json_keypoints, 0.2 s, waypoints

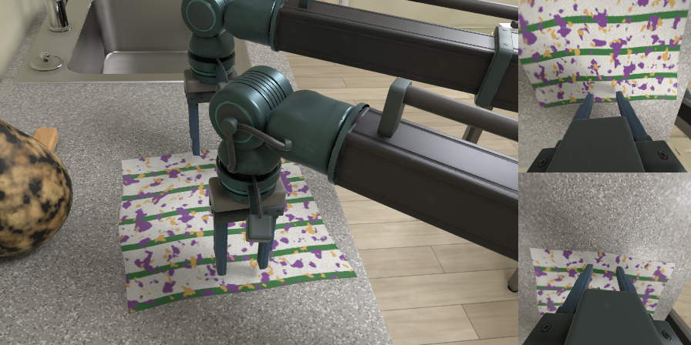R 877 82 32, 0 0 -100, -62 -78 0, 44. L 682 241 33, 0 0 -100, -62 -78 0, 43. Camera 457 549 515, 43 -63 -65, -79 -61 6
{"right": {"points": [877.2, 82.6, 152.4, 896.7, 107.4, 32.2, 856.9, 57.1, 32.5]}, "left": {"points": [681.8, 240.9, 152.6, 662.3, 216.2, 32.6, 701.8, 265.8, 32.7]}}

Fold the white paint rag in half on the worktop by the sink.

{"right": {"points": [877.0, 82.5, 132.4, 896.6, 107.5, 12.3, 857.0, 57.1, 12.5]}, "left": {"points": [681.8, 240.7, 132.6, 662.5, 216.0, 12.5, 701.6, 265.9, 12.7]}}
